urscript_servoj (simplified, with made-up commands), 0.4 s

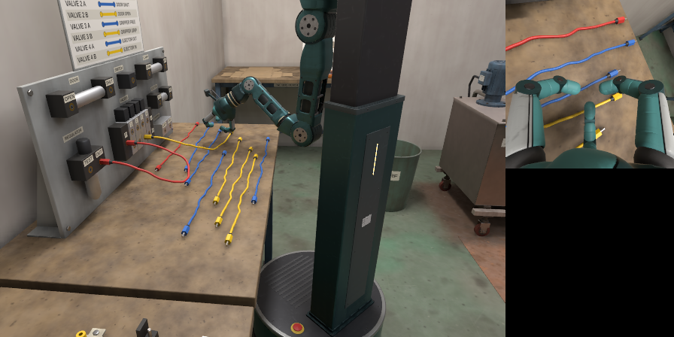R joints -16 -3 130 27 -77 102, 475 132 862, 66 -3 -75, -8 -100 -3, 32, tips 0 -24 136, 21 12 136, -21 12 137. Torso joints 610. Base. Camera -690 864 1290, 71 -56 -42, -62 -78 -2
servoj([-0.2821, -0.0504, 2.2767, 0.4655, -1.3488, 1.7858])
rq_move(199)
set_thumb([0.000, -0.024, 0.136])
set_index([0.021, 0.012, 0.136])
set_middle([-0.021, 0.012, 0.137])
set_torso([0.610])
set_base([0.000, 0.000, 0.0000])

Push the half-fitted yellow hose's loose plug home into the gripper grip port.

servoj([-0.3572, 0.0368, 2.2570, 0.1552, -1.5549, 1.9103])
rq_move(200)
set_middle([-0.021, 0.012, 0.136])
set_base([0.000, 0.000, -0.0004])
